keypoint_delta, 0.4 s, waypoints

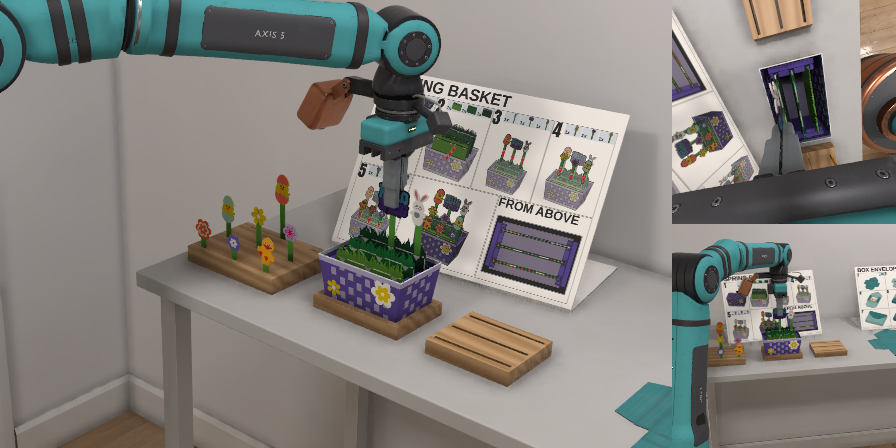R 99 567 1472, 0 100 0, -64 0 -77, 1. Camera 735, 1 38 92, 100 -3 0

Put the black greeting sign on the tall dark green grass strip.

R501499500509501511490501488
